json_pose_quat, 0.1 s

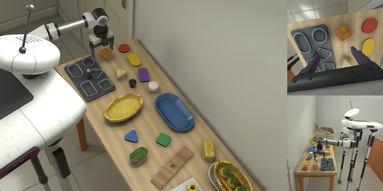R 660 274 110, 0 0 -100, 99 -12 0, 98. Base. Camera -113 -763 1418, 45 42 -79, 73 -69 5
{"arm": {"position": [0.660, 0.274, 0.110], "rotation": [0.002, 0.749, 0.663, 0.000], "gripper": 0.098}, "base": [0.000, 0.000, 0.000]}

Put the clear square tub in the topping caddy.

{"arm": {"position": [0.677, 0.285, 0.096], "rotation": [0.002, 0.707, 0.707, 0.000], "gripper": 0.088}}
